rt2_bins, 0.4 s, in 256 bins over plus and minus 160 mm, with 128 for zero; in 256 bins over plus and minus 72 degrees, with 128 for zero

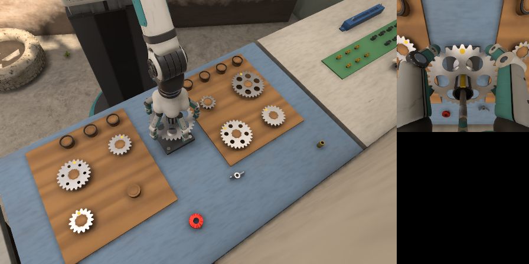R 548 110 102, -1 0 -100, 65 76 -1, 137, tips 0 -78 148, 74 -24 148, 44 61 148, -45 62 148, -72 -23 148. Base. Camera 942 21 770, -43 20 -88, 33 94 5

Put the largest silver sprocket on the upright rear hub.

0 128 128 128 128 128 129 23 128 122 128 134 126 127 131 132 128 124 133 128 122 126 128 128 128 128
